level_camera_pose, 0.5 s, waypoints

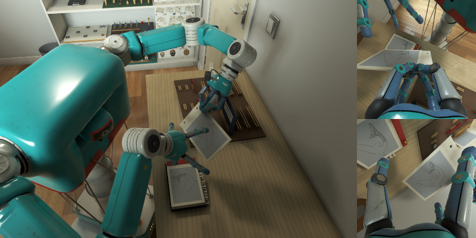R 34 568 402, 56 70 44, 63 -70 33, 126, tips 0 -73 123, 96 0 109, 0 73 123, -96 0 108. L 87 542 541, -52 77 -37, -85 -44 28, 2, tips 0 7 122, 7 0 123, 0 -9 123, -8 0 122. Base. Camera 1549, 0 74 67, 100 0 0
R509642350556570544563430533126t500500500i500500500m500500500r500500500 L522636385448577463415456528002t500500500i500500500m500500500r500500500 B500500500

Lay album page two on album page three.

Ri499500500m500499501 L516637370444571456417450525000t500480485i468500471m500531472r530500475
